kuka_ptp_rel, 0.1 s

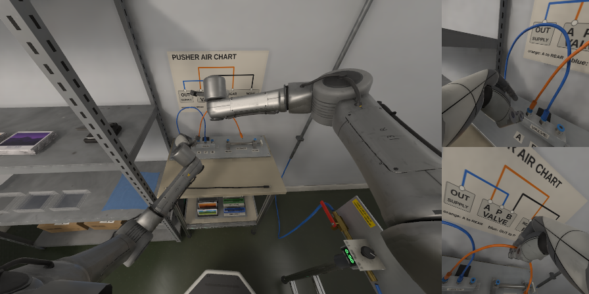R joints 94 26 -93 84 44 -73 108, 794 52 294, 27 4 -96, 94 -23 26, 0, tips 18 45 135, 19 56 136, 7 48 68, -11 47 60. L joints 22 13 -24 92 -27 -60 106, 753 200 110, 67 -31 -68, -57 -80 -18, 15, tips 15 -29 134, 17 -72 136, 7 -47 80, -11 -43 71. Torso joints 817. Base. Head 3 44. Camera 139 5 669, 71 4 -70, 5 -100 0

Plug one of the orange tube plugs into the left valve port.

L: PTP_REL {A1 0.19, A2 -0.16, A3 -0.04, A4 -0.34, A5 -0.12, A6 0.06, A7 0.10}
L: GRIP(11.9)
L: SET_thumb({thumb_x 0.0, thumb_y -1.0, thumb_z 0.0})
L: SET_index({index_x 1.0, index_y 2.0, index_z 0.0})
